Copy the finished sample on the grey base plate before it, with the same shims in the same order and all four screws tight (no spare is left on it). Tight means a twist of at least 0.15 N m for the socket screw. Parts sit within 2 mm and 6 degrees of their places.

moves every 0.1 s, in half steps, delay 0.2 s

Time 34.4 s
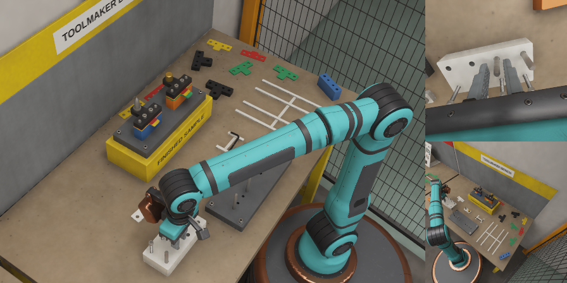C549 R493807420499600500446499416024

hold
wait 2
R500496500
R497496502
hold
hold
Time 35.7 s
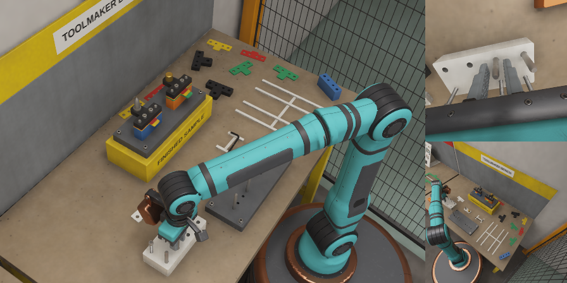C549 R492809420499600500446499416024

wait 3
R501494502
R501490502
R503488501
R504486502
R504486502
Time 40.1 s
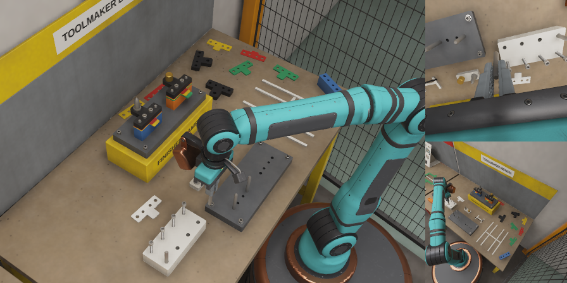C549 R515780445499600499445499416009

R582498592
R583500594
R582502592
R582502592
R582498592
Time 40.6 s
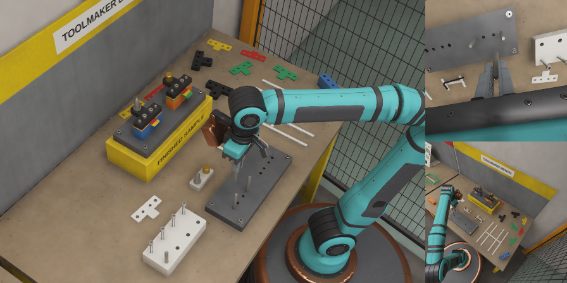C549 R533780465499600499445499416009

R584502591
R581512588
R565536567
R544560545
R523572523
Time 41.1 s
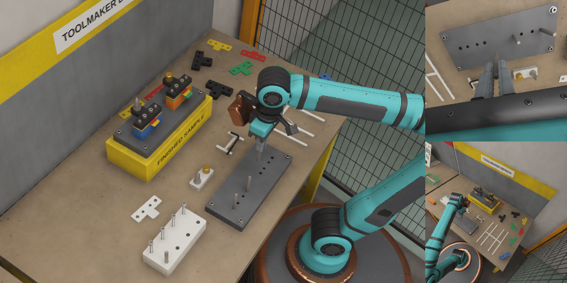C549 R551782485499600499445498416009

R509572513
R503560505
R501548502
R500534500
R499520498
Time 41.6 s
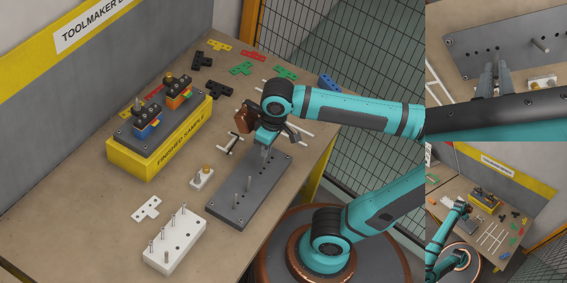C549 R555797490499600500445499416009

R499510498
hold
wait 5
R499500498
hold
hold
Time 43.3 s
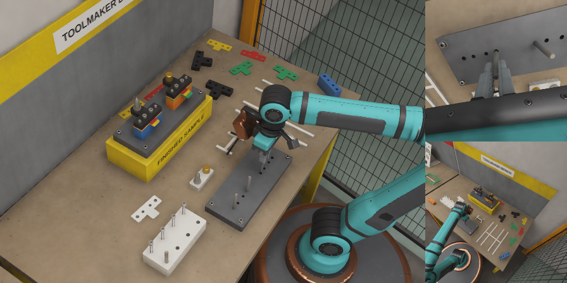C549 R555802489499600500445499416009

R500508500
R502510499
R502510499
R502510499
R502508499
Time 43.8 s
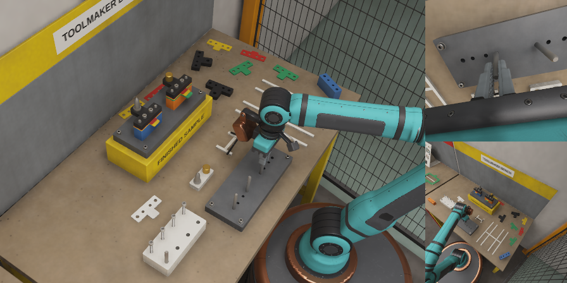C549 R555804489499600500445499416009

R501508497
R501508497
R501508497
R501510497
R502510499
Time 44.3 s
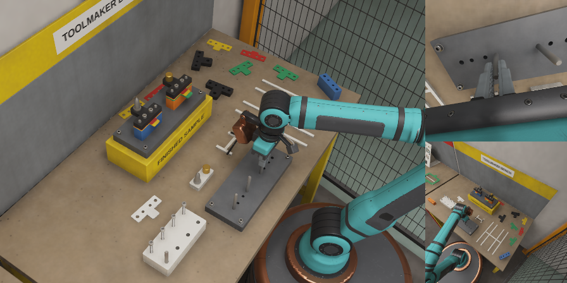C549 R555806489499600500445500416009

R502510499
R502510499
R501510497
R502512499
R500498500500500500500
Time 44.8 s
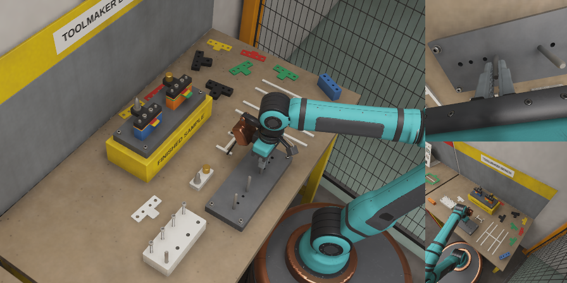C549 R555808489499600500445499416009

hold
hold
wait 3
R501498497500500500515
hold
hold
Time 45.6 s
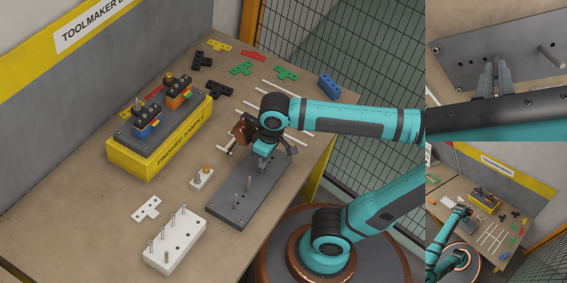C549 R555808489499600500445500416009

hold
hold
hold
R500488500
R500476500
R502456499
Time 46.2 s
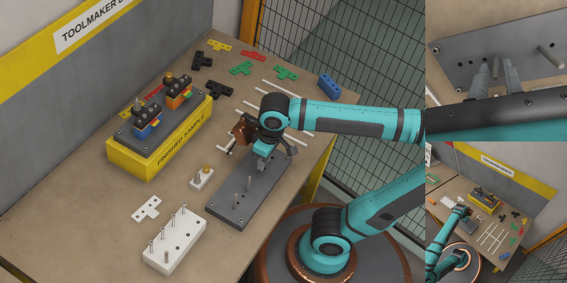C549 R555808488499600500445500416024

R499442496
R489434483
R473438470
R452458448
R437478429
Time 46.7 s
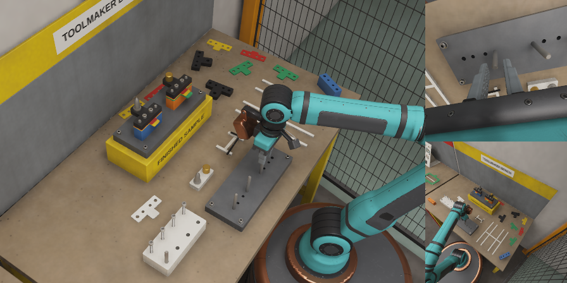C549 R554799488499600500445500416024

R428490416
R426492410
R425494408
R424498406
R423500407
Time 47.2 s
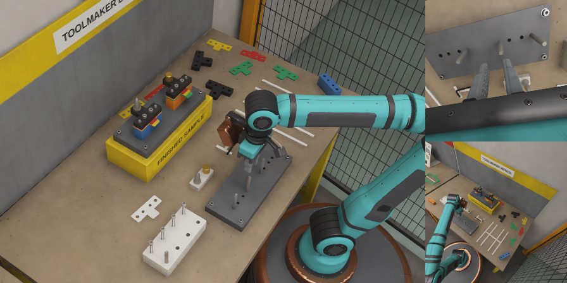C549 R541793473499600501445500416024

R423500407
R424502409
R424504409
R424502409
R423498412
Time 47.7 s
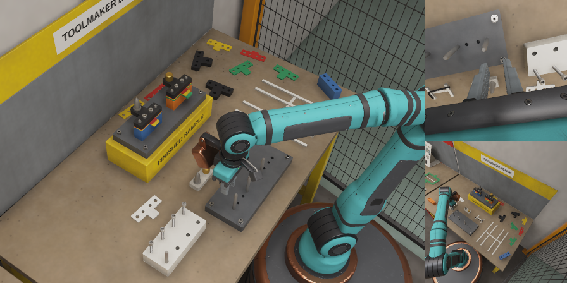C549 R524793453500600501445500416024

R423498412
R422498410
R422498410
R423496412
R423496412
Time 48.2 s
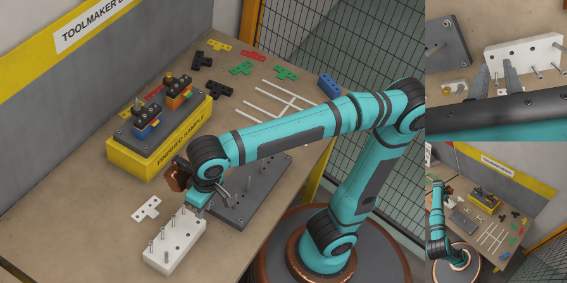C549 R506793433500600501445500416024

R425498415
R436516427
R449536445
R472552468
R490560488
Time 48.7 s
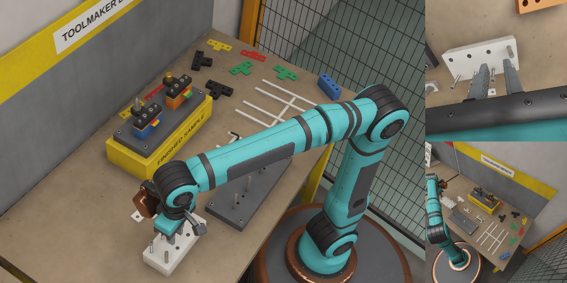C549 R489794414500600501445500416024

R501556497
R503546501
R503532501
R501520502
hold
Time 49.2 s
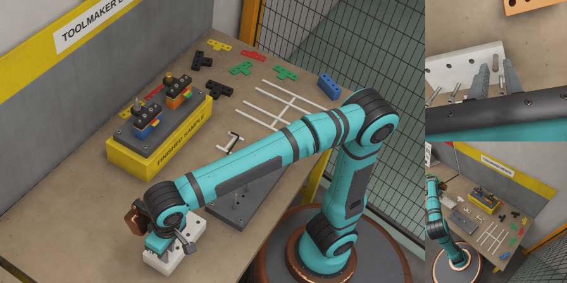C549 R485806409500600500445500416024

R503502501
hold
hold
hold
hold
R504496502
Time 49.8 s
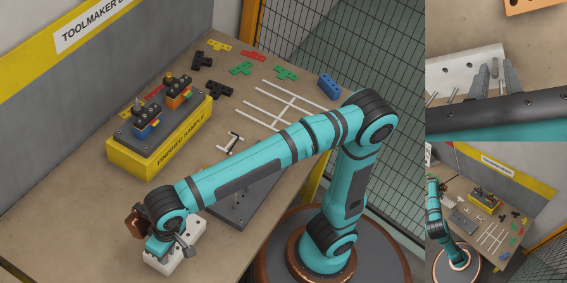C549 R485809409499600500445500416024

hold
hold
hold
R503496501500500500476
hold
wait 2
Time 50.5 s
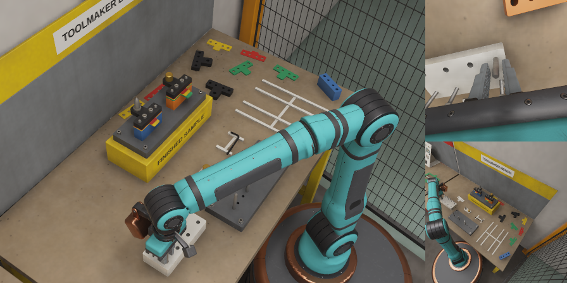C549 R485809410499600500445500416010

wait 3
R504492502
R504486502
R504482502
R503482501
R503482501
R502484499
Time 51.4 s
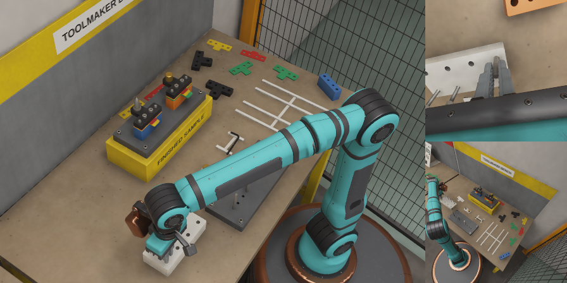C549 R486807410499600500445500416009

R502484499
R502484499
R503482501
R504482502
R504482502
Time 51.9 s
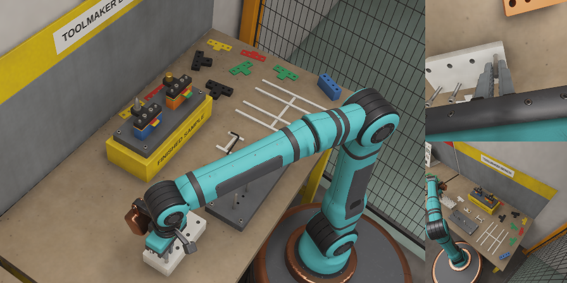C549 R485804409499600500445500416009

R504484502
R504484502
R504484499
R504482499
R504484499
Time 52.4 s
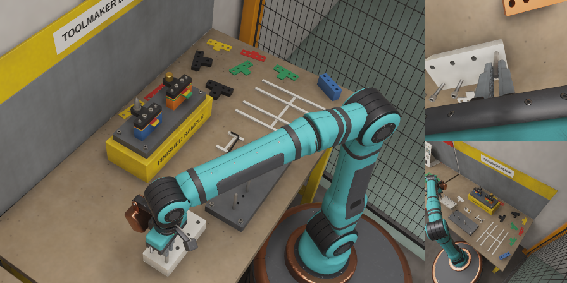C549 R486801410499600500445500416009

hold
hold
hold
R501486502
R502474503
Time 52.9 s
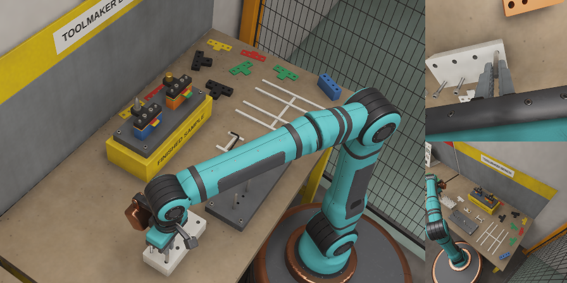C549 R486799409499600500445500416009

R502452503
R505436504
R511420510
R521416522
R545434550
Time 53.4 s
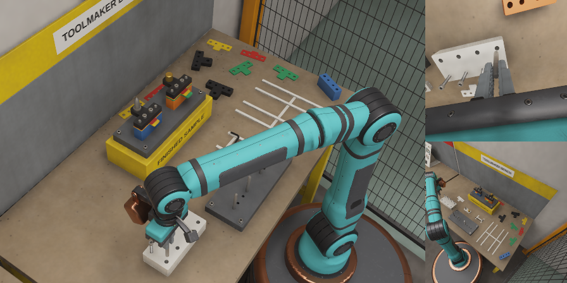C549 R486790410499600500445500416009

R568462578
R582486597
R586498602
R586500602
R587498600
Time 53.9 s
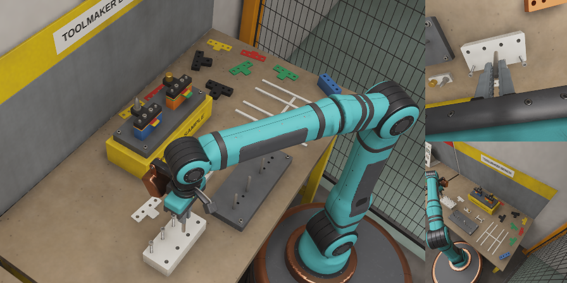C549 R498781424499600499445499416009

R589496602
R588496605
R586496606
R588498605
R590498604
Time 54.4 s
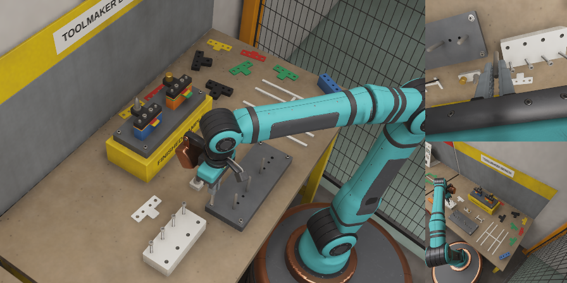C549 R517781447499600499445499416009

R590500601
R587498601
R586498599
R586500602
R586502602
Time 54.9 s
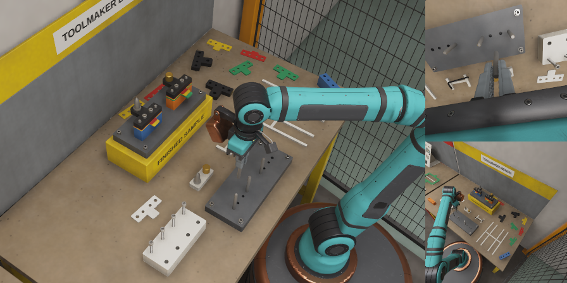C549 R536781469499600499445499416009

R583502601
R579500599
R576502594
R573504589
R561522575
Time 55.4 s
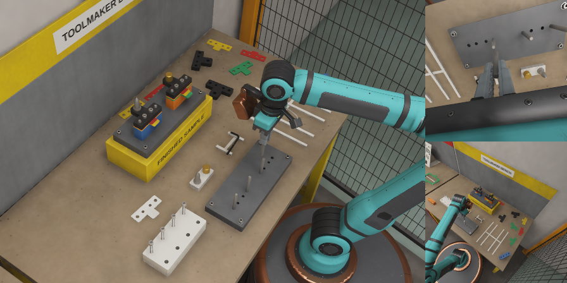C549 R554781491499600499445498416009

R548550555
R526570533
R511574517
R503564508
R501552502
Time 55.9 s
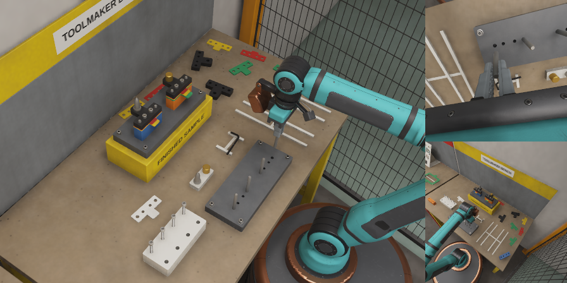C549 R565791504499600500445499416009

R502536499
R499526498
R499514498
R500506500
hold
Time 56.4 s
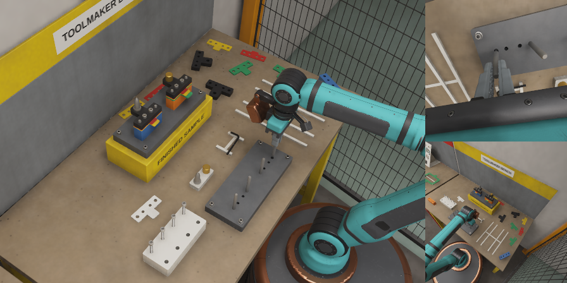C549 R565801505499600500445500416009

hold
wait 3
R497500499
hold
hold
hold
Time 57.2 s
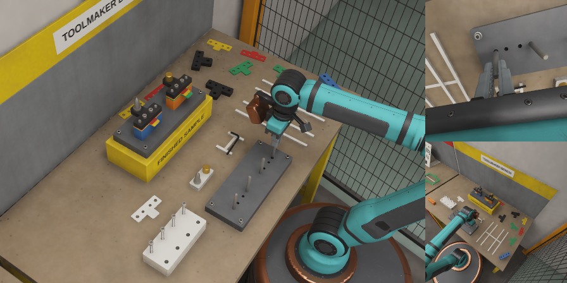C549 R565801505499600500445500416009

hold
R503500501
R504502502
R504506502
R504508502
R503508501
R500508500
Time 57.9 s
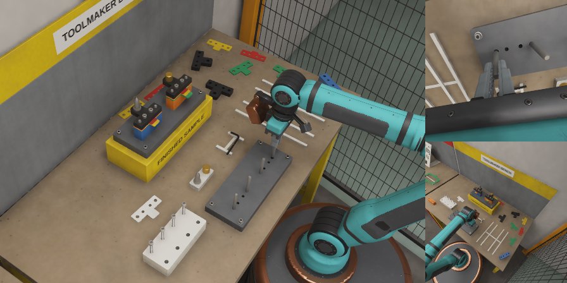C549 R565802505499600500445500416009

R500508500
R500512500
R500516500
R500492500
hold
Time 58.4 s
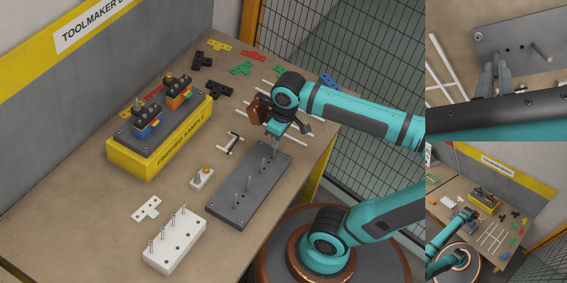C549 R565804505499600500445500416009

hold
hold
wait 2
R500500500
R499500498
R499502496
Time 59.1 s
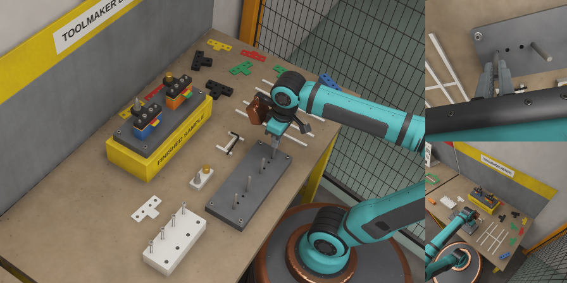C549 R565803505499600500445500416009

R501504497
R502508499
R502508499
R499508498
R499508498
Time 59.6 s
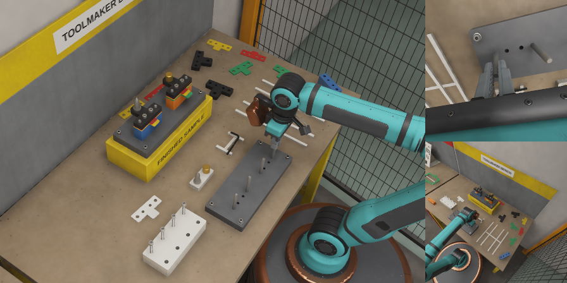C549 R565804505499600500445500416009

R499508498
R502508499
R500508500
R500510500
R500510500
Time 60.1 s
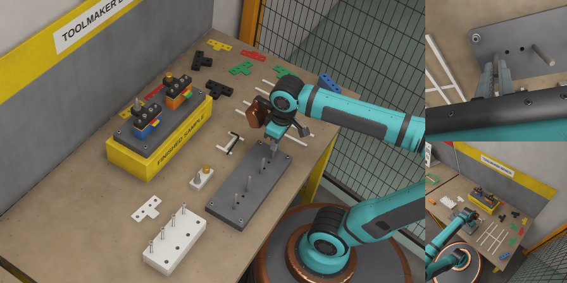C549 R565806505499600500445500416009

R500510500
R502514499
R500498500
hold
hold
hold
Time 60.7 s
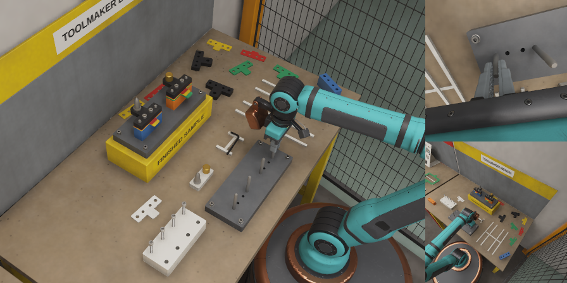C549 R565807505499600500445500416009

hold
hold
R500498500498500501515
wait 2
R502500499
hold
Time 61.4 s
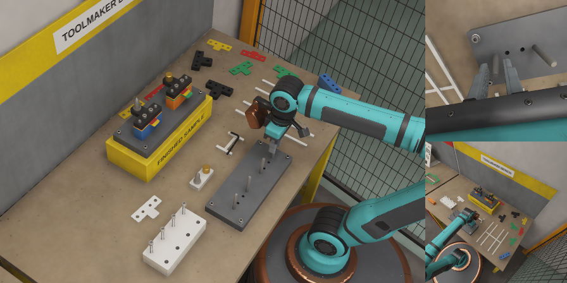C549 R565807505499600499445499416024

hold
hold
R500488500500500500532
R500476500
R501458502
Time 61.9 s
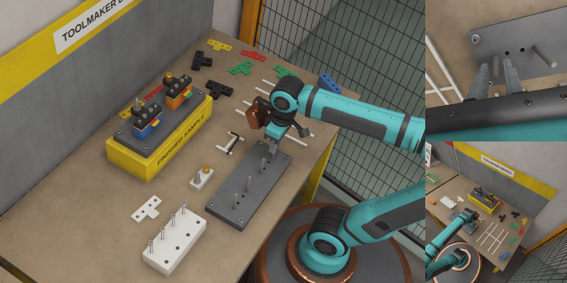C549 R565807505499600499445499416025

R502444503
R509426513
R518420527500504500500
R532438549500508500500
R545466568502512499500
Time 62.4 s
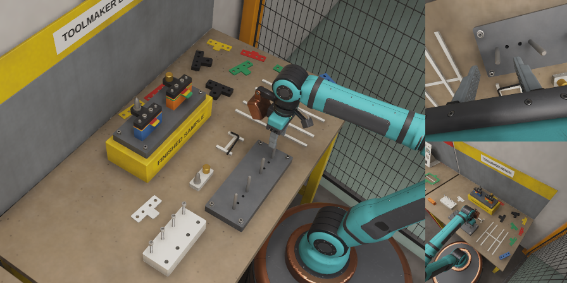C549 R566796506499600499445499416056

R555490581502514499500
R560500587502516499500
R563502591502516499500
R563504593502516499500
R565504594502518499500
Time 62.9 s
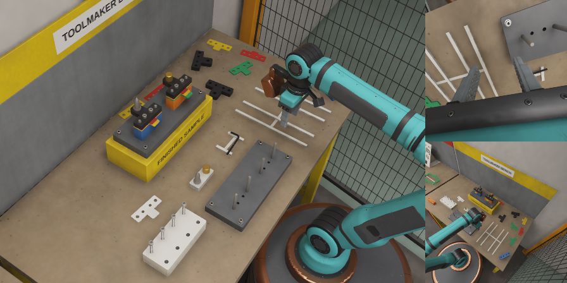C549 R576790522498600499437498422056

R568502597502518499500
R571498598501518499500
R574498601503518497500
R574498602501518496500
R574500603500518497500
